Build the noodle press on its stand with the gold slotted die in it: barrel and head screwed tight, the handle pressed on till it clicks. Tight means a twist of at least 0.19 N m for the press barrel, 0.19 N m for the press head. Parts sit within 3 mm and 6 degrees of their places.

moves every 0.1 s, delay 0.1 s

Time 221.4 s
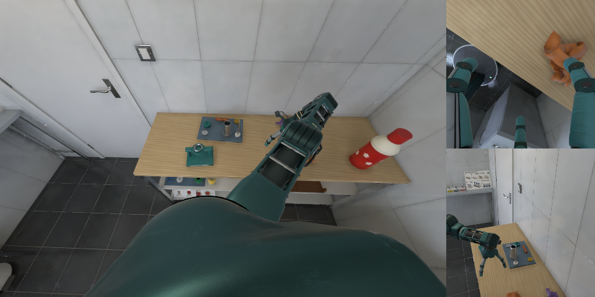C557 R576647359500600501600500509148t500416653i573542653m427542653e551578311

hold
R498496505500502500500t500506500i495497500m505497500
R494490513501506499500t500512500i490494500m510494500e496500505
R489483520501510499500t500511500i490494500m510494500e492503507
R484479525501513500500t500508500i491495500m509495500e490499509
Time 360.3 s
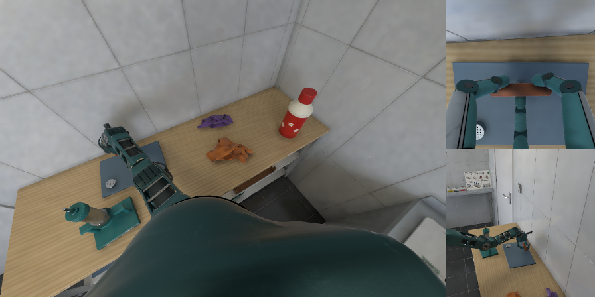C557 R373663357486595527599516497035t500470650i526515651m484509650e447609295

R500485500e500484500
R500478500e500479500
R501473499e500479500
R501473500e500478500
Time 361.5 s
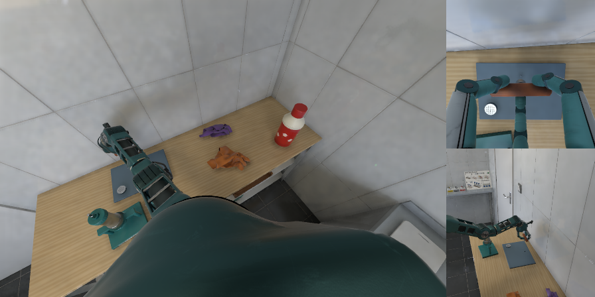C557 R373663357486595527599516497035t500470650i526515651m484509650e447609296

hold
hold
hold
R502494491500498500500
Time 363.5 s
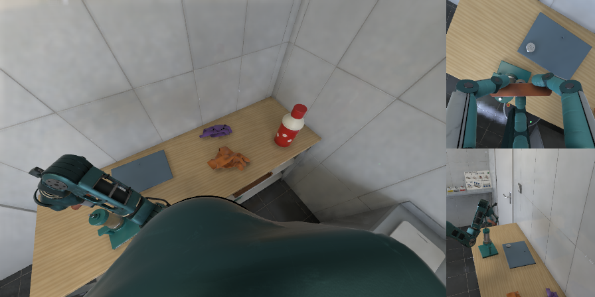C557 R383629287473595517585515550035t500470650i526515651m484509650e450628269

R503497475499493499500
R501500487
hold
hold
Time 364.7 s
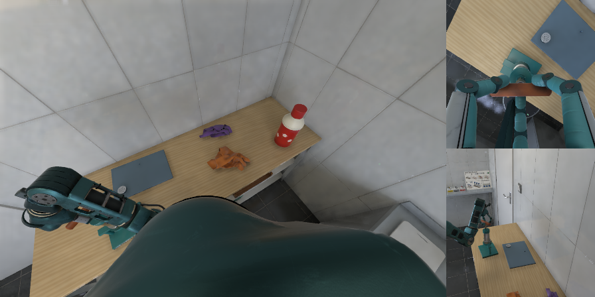C557 R384632276478597510580512559035t500470650i526515651m484509650e450629265

hold
hold
R500503500
R501507500
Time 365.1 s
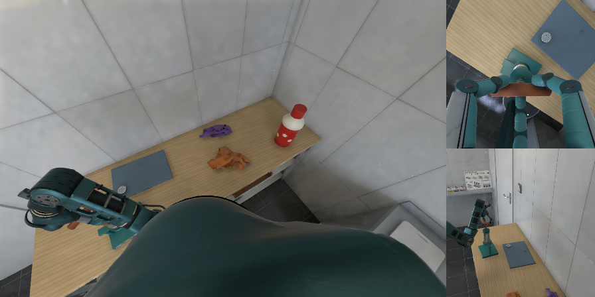C557 R384633276478597510580512559035t500470650i526515651m484509650e450629265

R501508500
R500507500
hold
hold
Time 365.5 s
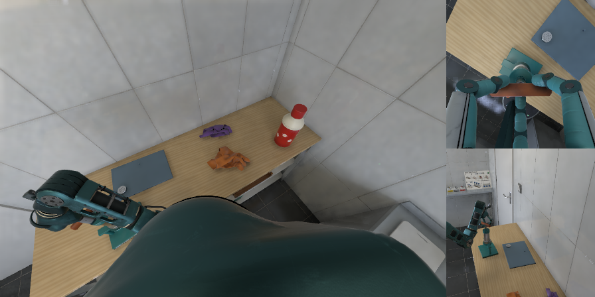C557 R383636276477597510580513559035t500470650i526515651m485509649e452631265

R500502500
hold
Rt500500502i499500501m513493493
Rt500500501m505497498
R500501500t500500499i500500499m499500500
R500500500t500499499i501500499
R500498500t500498499i502501499m499501500
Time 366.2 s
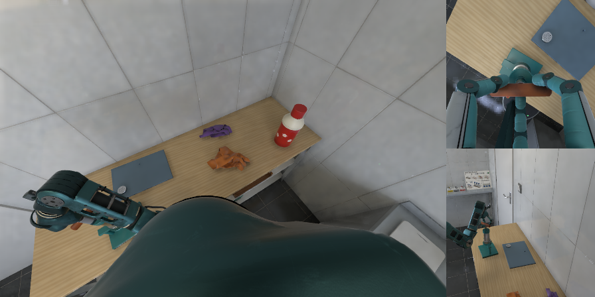C557 R383636276478597510580512559037t500470651i527515651m483510650e452631264

R502489499t500497500i502501500m499501500
R504478498t500494500i506503500m494504500
R503467499499500504500t500489501i510506501m482510501
R501462500499499507500i508504501m483510502
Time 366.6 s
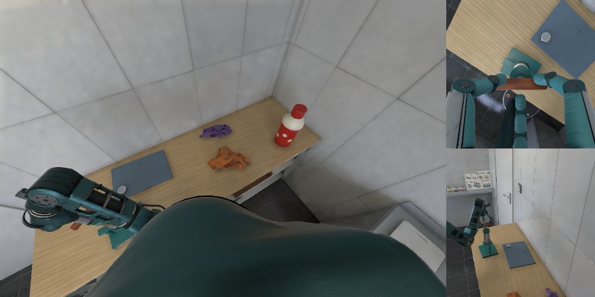C557 R385629275477597510580513559047t500464651i531518651m479512650e450629265

R499467502500499507500t500495501
R498477502500500506500m494503501
R498488501499500504500
hold
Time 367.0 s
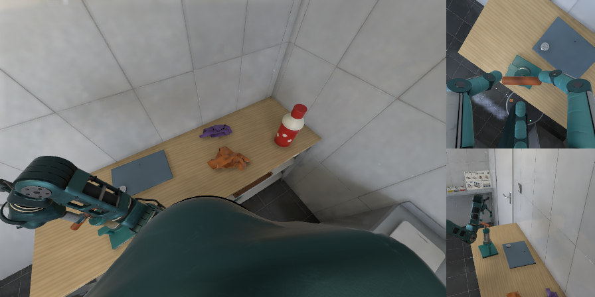C557 R384616276467594509578522559068t500457652i537521652m464521652e445625269

hold
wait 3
R500501500
hold
hold
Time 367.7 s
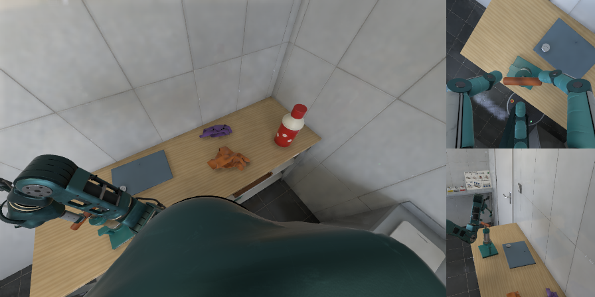C557 R384616276466594508577522559069t500457652i537521652m463521652e445624269

hold
R500498500
R500492500e500492500
R501484500e501484500
R501477500e499478500
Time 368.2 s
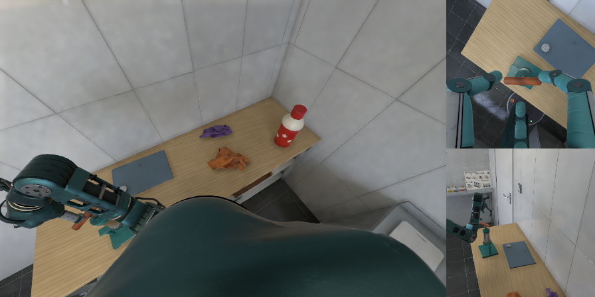C557 R384616276466594508577522559069t500457652i537521652m463521652e445625269

R501475500e497476501
R500477500e498478500
R500479500e499479500
R500480500e500480500
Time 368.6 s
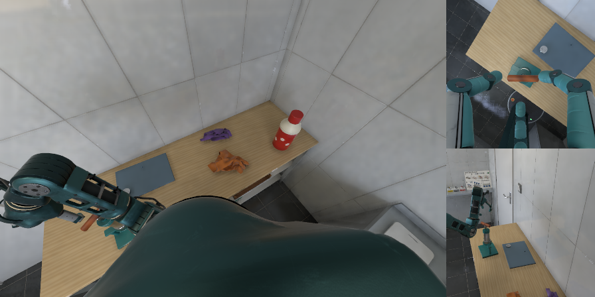C557 R384615276466594508577522559069t500457652i537521652m463521652e444625270

R500482500e501481499
R500487500e504484498
R500494500e504491498
hold
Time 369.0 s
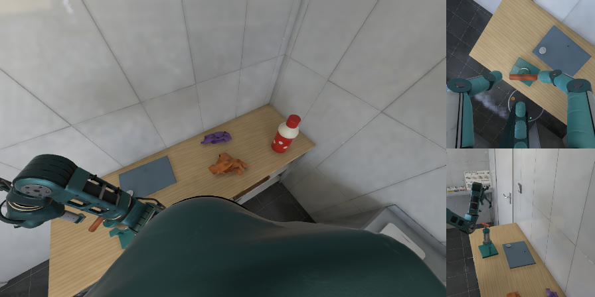C557 R384616276466594508577522559069t500457652i537521652m463521652e445625269

hold
hold
hold
hold
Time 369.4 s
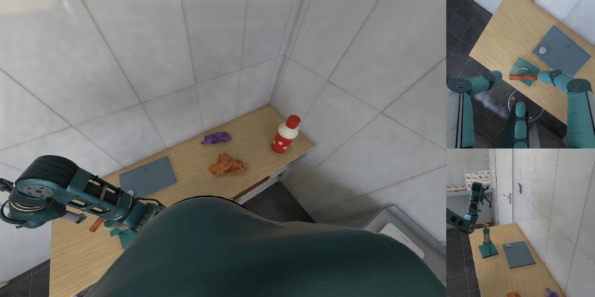C557 R384617276467594508577522559069t500457652i537521652m463521652e446625269

hold
hold
hold
hold
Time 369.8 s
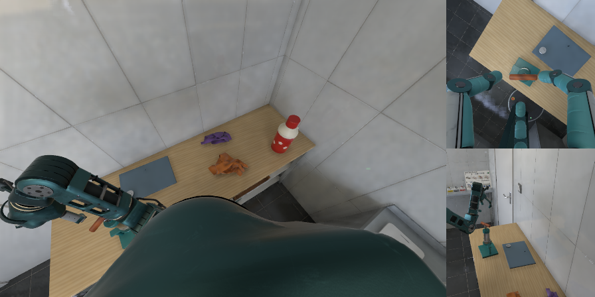C557 R384617276466594508577522559069t500457652i537521652m463521652e445625269

hold
hold
hold
hold
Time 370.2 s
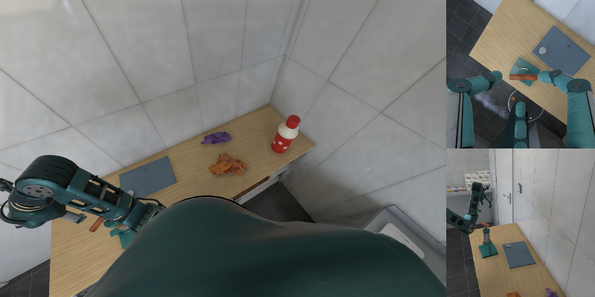C557 R384617276466594508577522559069t500457652i537521652m463521652e445625269

done
